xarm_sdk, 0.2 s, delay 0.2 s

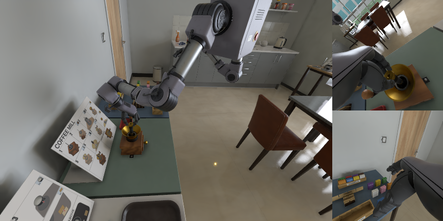R 441 -204 409, 29 49 -82, 96 -12 27, 96, tips 15 -12 123, 26 105 124, 5 106 125, -16 106 122, -40 102 103. L 283 446 198, 2 0 -100, 65 76 1, 22, tips 15 -28 124, 22 -65 126, 5 -65 125, -12 -43 56, -28 -40 51. Base. Camera -267 833 759, 50 -65 -57, -76 -65 6
right.set_servo_cartesian([441.2, -204.2, 409.1, 161.9, -30.5, 92.0])
right.set_gripper_position(850)
right.move_thumb(15.0, -12.0, 123.1)
right.move_index(25.9, 105.4, 124.4)
right.move_middle(5.0, 106.2, 125.3)
right.move_ring(-16.1, 106.2, 121.7)
right.move_little(-39.7, 102.0, 103.2)
left.set_servo_cartesian([283.3, 445.7, 197.5, 179.3, 0.6, 139.7])
left.set_gripper_position(198)
left.move_thumb(14.6, -28.0, 124.5)
left.move_index(22.1, -65.5, 125.8)
left.move_middle(5.0, -65.3, 125.2)
left.move_ring(-11.8, -43.5, 55.5)
left.move_little(-27.8, -40.2, 50.6)
base.move(0.0, 0.0, 0.0)

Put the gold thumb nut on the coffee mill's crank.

right.set_servo_cartesian([441.6, -204.6, 409.4, 161.9, -30.5, 92.0])
left.set_servo_cartesian([283.6, 445.3, 194.3, 179.4, 0.6, 151.0])
left.set_gripper_position(229)
left.move_thumb(14.6, -26.2, 124.7)
left.move_index(22.2, -67.8, 125.9)
left.move_middle(5.0, -67.3, 125.3)
left.move_ring(-11.6, -42.9, 55.7)
left.move_little(-27.4, -39.6, 51.1)
